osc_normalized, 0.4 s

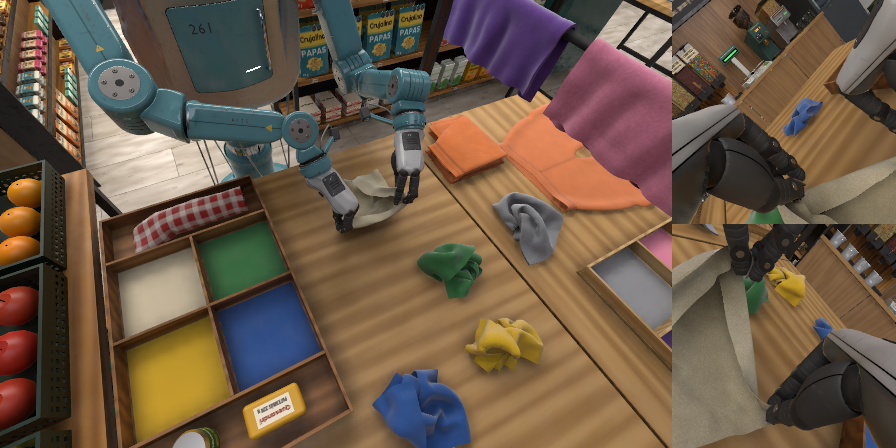R 576 99 812, 9 2 -100, 96 25 9, 0, tips 12 40 125, 17 50 125, 4 49 125. L 603 220 873, 33 -12 -94, -88 33 -35, 0, tips 15 -39 125, 23 -49 125, 3 -47 124. Base. Camera 889 -86 1379, -47 26 -85, 42 91 4

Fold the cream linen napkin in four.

[0.009, -0.130, 0.195, 0.029, -0.078, 0.050, 1.00, 0.000, 0.000, 0.000, 0.000, 0.000, 0.000, 0.000, 0.000, 0.000, -0.020, -0.017, 0.151, 0.027, 0.075, 0.013, 1.00, 0.000, 0.000, 0.000, 0.000, 0.000, 0.000, 0.000, 0.000, 0.000, 0.000, 0.000, 0.000]
